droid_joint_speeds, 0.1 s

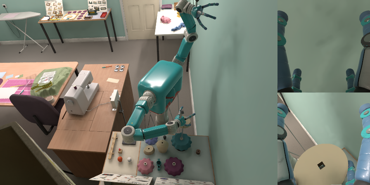R joints 22 91 -20 131 149 -41 73, 332 -200 1165, 11 92 -37, 64 -34 -69, 126, tips 0 -73 123, 72 0 123, 0 71 124, -90 0 114. L joints 157 35 -38 45 -127 103 -32, 308 108 1800, 98 -14 -13, -6 -89 46, 126, tips 0 73 123, 73 0 123, 0 -73 123, -73 0 123. Torso joints 516. Base. Camera 644 -1058 2326, -47 54 -70, 82 57 -11

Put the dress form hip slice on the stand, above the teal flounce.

[-0.11, -0.11, 0.02, 0.00, -0.16, 0.00, 0.02, 0.09, 0.000, 0.000, 0.000, 0.000, 0.000, 0.000, 0.000, 0.000, 0.000, 0.000, 0.000, 0.000, 0.02, -0.01, 0.00, -0.04, 0.00, -0.01, -0.02, 0.00, 0.000, 0.000, 0.000, 0.000, 0.000, 0.000, 0.000, 0.000, 0.000, 0.000, 0.000, 0.000, -0.005, 0.000, 0.000, 0.00]
